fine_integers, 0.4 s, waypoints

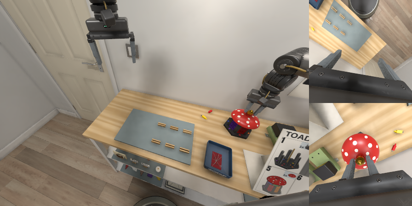R 476 -583 159, 0 0 -100, 67 75 0, 33. L 549 71 452, 0 0 -100, 0 100 0, 110. Base. Camera 131 -11 629, 71 -9 -70, -13 -99 0
47599,-58350,15938,-11179,-29351,12,3288,54885,7097,45204,-1,-31413,-6,11000,0,0,0

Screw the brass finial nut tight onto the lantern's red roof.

47580,-58380,15959,3003,-31261,16,3288,54899,7125,45186,-2,-31415,0,11000,10,1,-6
